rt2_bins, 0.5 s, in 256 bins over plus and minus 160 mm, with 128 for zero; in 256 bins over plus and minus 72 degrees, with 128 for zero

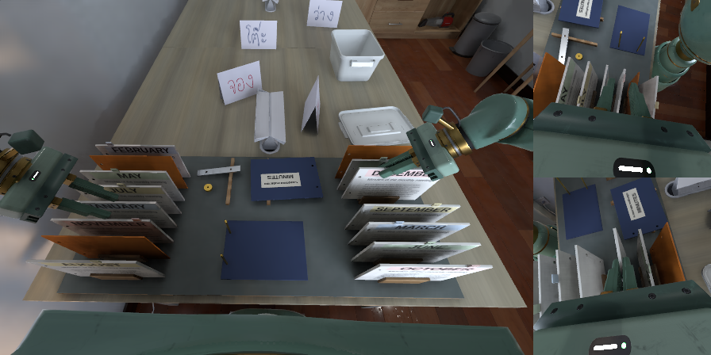R 455 -267 921, 0 64 -77, 100 1 1, 5. L 323 312 968, 1 -64 -77, -100 -1 -1, 26. Base. Head 2 56. Camera 145 2 1342, 56 2 -83, 3 -100 0

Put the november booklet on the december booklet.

0 127 128 212 128 128 128 255 128 128 128 128 128 128 195 128 128 128 128 128
